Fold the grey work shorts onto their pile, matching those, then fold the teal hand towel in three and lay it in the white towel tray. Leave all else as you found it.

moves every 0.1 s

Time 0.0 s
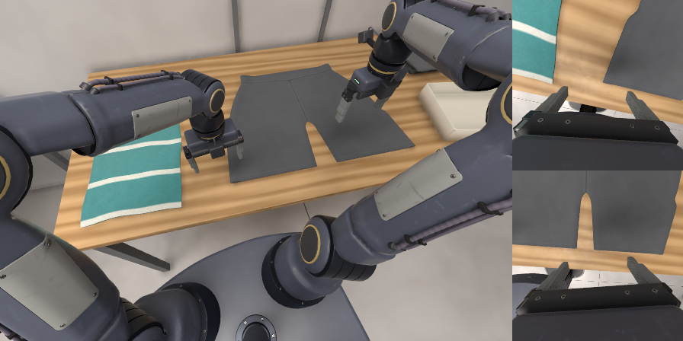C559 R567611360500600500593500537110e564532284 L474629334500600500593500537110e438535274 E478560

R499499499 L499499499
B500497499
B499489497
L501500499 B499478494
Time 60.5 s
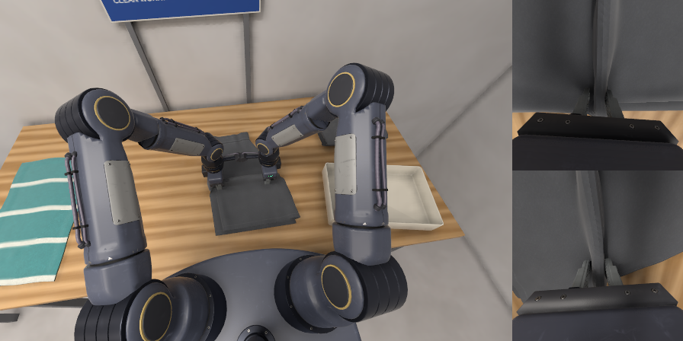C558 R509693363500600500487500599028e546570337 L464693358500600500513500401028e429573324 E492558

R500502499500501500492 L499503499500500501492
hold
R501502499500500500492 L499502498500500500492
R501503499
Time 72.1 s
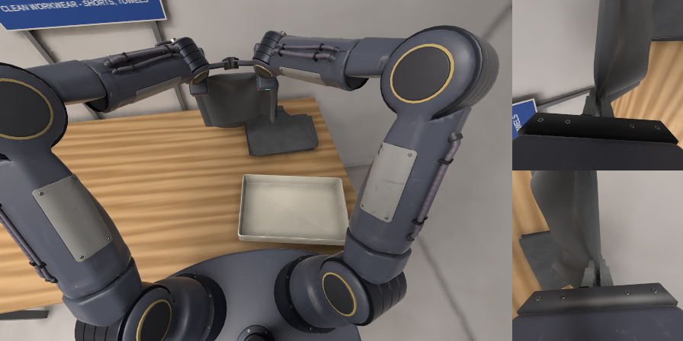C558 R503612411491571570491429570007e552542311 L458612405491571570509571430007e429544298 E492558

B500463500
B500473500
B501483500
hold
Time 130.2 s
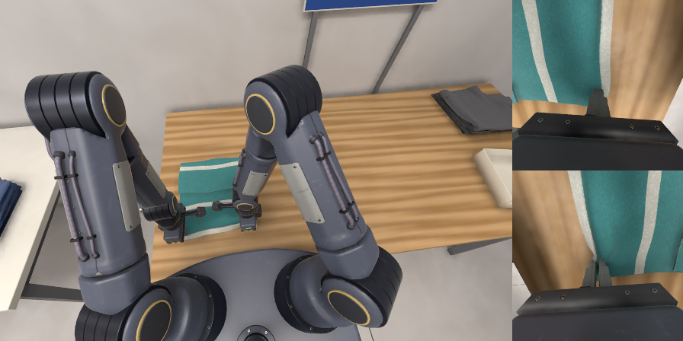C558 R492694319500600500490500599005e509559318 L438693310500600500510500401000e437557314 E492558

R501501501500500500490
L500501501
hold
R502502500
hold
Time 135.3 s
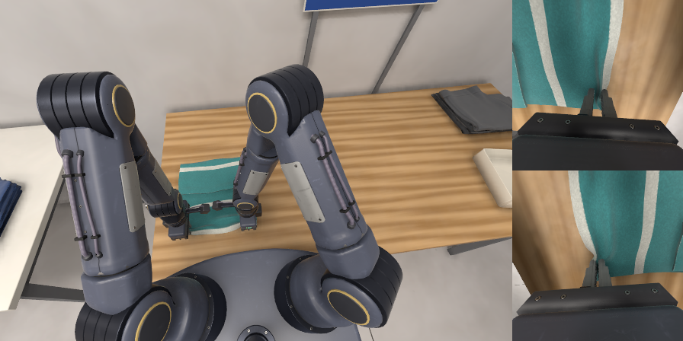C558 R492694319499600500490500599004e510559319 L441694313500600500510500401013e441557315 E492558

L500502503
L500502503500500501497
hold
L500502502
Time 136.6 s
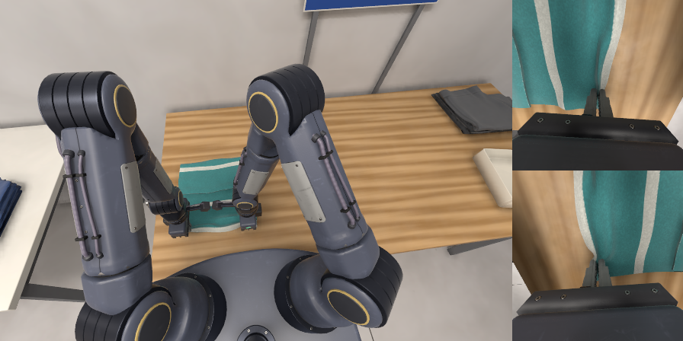C558 R492693319500600500490500599004e510558319 L441693315500600500511500401004e442556314 E492558

R500488502 L500488503498500500500
R500482504498500500500 L500481503498500500500
R500478505497500499500 L500477505497500499500
R500476508496500499500 L499476507497500499500
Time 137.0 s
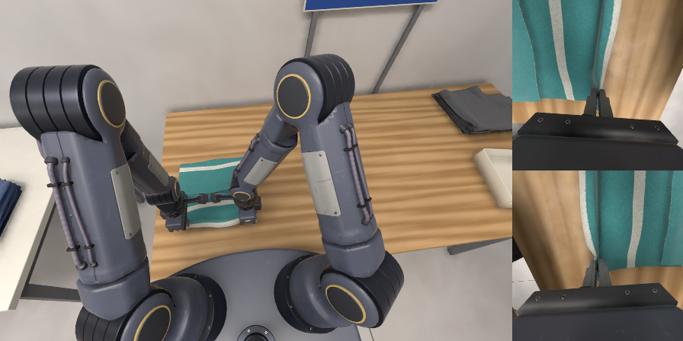C558 R492685322501600496490504599004e520555321 L440685317500600496511496401004e442550308 E492558

R499476510496500500500 L499476509496501500500
R499479510497500500500 L499479510496501500500
R498481512497500499500 L499481512496500499500
R498482513496500499500 L498483512497500499500
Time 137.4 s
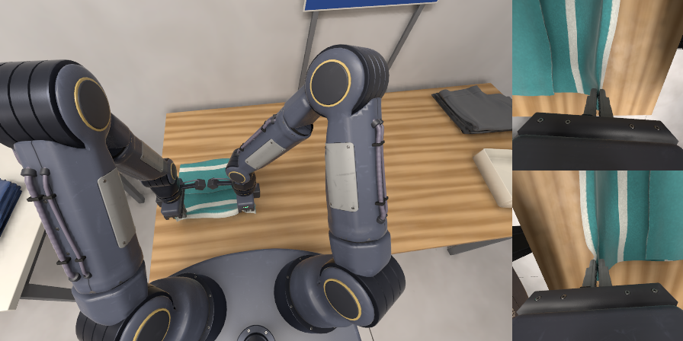C558 R491676327502600491490509599004e532553323 L440677322501600491510491401004e442544301 E492558

R498485515496500499500 L498484513496500500500
R499486516496500500500 L499485515496500500500
R498487519495500500500 L498486518495500500500
R498487521495500500500 L498488520495500499500
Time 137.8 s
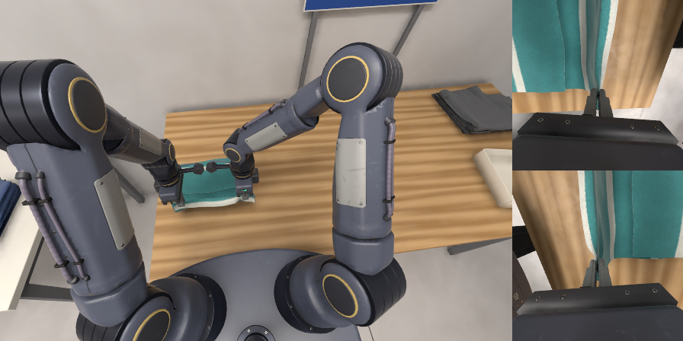C558 R490671335502599485490515598004e538554325 L439670329501599485510485402004e442543300 E492558

R498489523495500499500 L498489521495500499500e503506508
R497489525496500499500 L497490523496500499500
R497492525496500499500 L498492523496500500500
R497494524495500500500 L497494523495500500500
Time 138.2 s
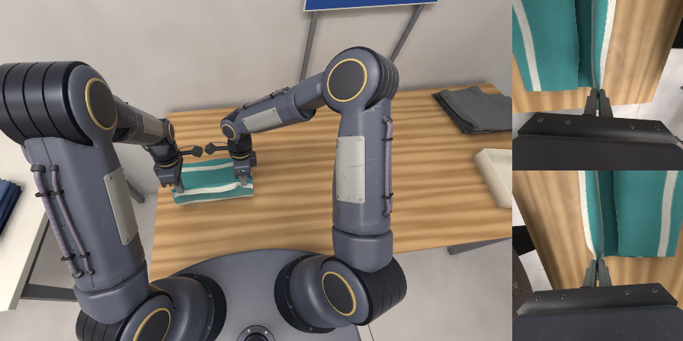C558 R489666345503598479490522597004e540558329 L438666339502598479510479403004e443546303 E492558

R498498523495500500500 L498497522495500499500
R498500523495500499500 L498500521495500499500
R498503523496500499500 L498503521496500500500
R498506523496500500500 L497506521496500500500
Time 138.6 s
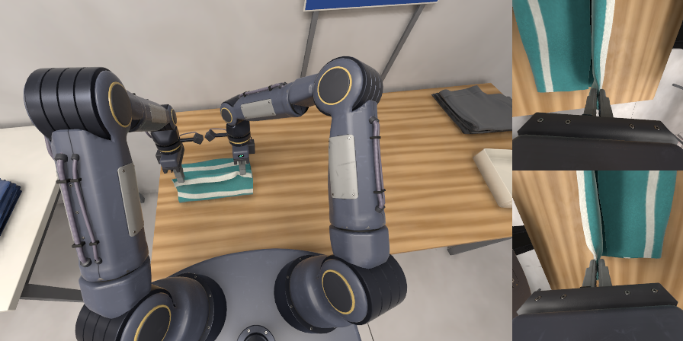C558 R488667356504596472490528595004e539565334 L437667348503596472510472404004e443552310 E492558

R498508523496500500500 L498508521495500499500
R497509522495500499500 L498509520495500499500
R498510521495500499500 L497510519496500500500
R498512520496500499500 L498511518496500500500
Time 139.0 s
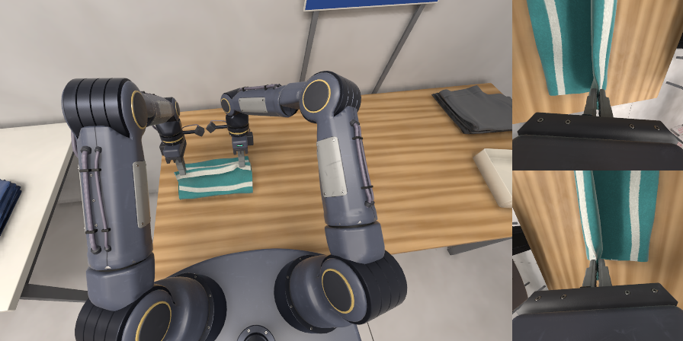C558 R487671365504594465490535593004e535576339 L435671357503594466510466407004e442562318 E492558

R499512517496500500500 L499512516495500499500
R499512514496500500500 L499513514495500499500
R499514513495500499500 L498514513496500499500e502530517
R498516512495500499500 L499515511496500500500e502530515
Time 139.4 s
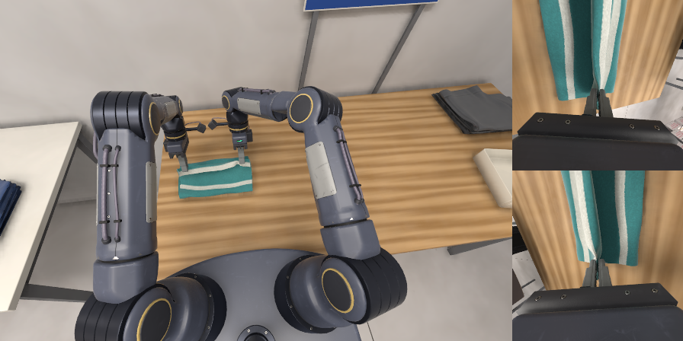C558 R486677372505591459491541591004e531587343 L435677364504591460509459409004e442574325 E492558

R498518511495500500500 L499518510495500500500e499534515
R499519510496500500500 L499520509495500500500
R500518508496500499500 L499519508496500499500
R500516505497500499500 L500516505497500499500
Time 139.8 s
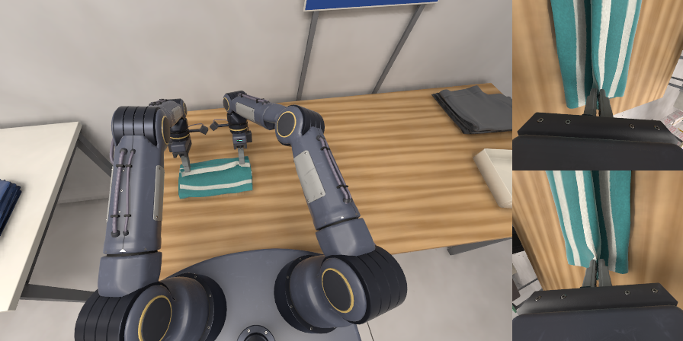C558 R486685376506588453491547588004e525601344 L434685368505588454509453412004e442587330 E492558

R500511502498500500500 L500511503498500500500
R500507501498500500500 L500506501498500500500
L500502500
hold
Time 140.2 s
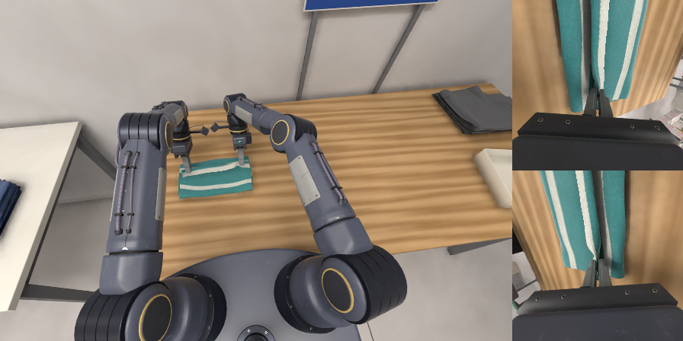C558 R485688377506587452491549587004e522608344 L434688369505587452509452413004e441593332 E492558

hold
hold
R501499499501500500500 L501498499501500500500
R501498499503500500515 L500498499502500501514
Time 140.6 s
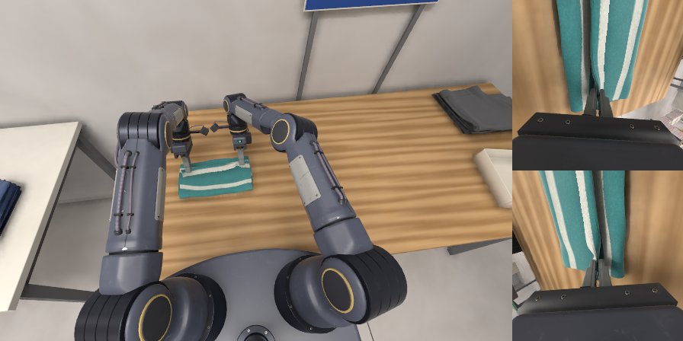C558 R486688377506588453491548588004e523607344 L434688369505588453509453412004e441592332 E492558

R501496499505500501510 L500496498505500501510
R501494499507500501524 L500495499507500501524
R501493500508500502500 L500493499509500501500
R501494501510500502540 L501494500510500501540
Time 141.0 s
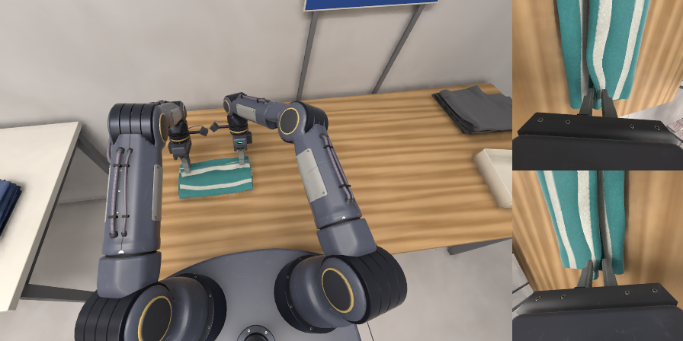C558 R486686378504593463490538592024e527598344 L434686369504593463509463408014e442584330 E492558

R501495502511500502529 L501494501511500501531
R500495502512500501530 L500495503512500502540
R499496503512500501500 L499496504513500502536
R499497504512500502516 L499497504512500501536
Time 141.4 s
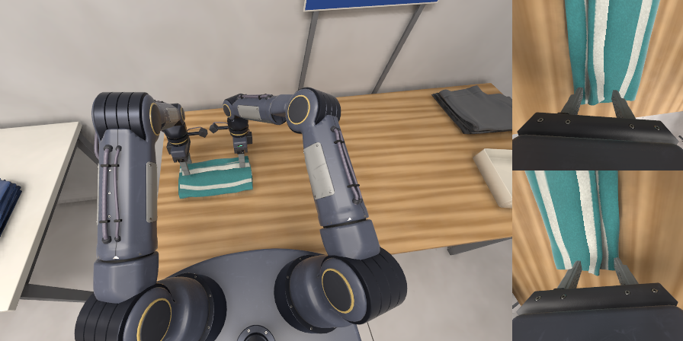C558 R485685379502598479490521597068e530587343 L434685370502598480510480403061e442574326 E492558

R500499505512500502500 L500498504511500501500
R500499505512500501511 L500499504511500501518
R500499504510500501500 L499499504510500501500
R500499503508500501504 L500499503509500501503
